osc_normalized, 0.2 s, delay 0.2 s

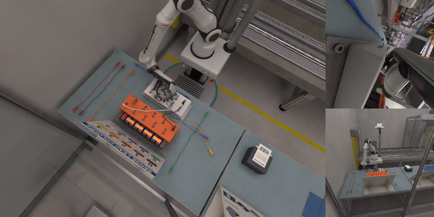R 534 -15 57, 84 44 -32, -48 88 -4, 14, tips 24 42 155, 24 91 156, 9 63 98, -14 58 86, -31 57 78. Base. Camera 942 165 1113, -32 -14 -94, -54 84 5

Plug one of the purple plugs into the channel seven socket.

[0.003, 0.003, 0.027, 0.000, 0.000, 0.000, 0.80, 0.000, 0.000, 0.000, 0.000, 0.000, 0.000, 0.002, -0.001, 0.002, 0.000, 0.000, 0.000, 0.000, 0.000, 0.000, 0.000, 0.000, 0.000]
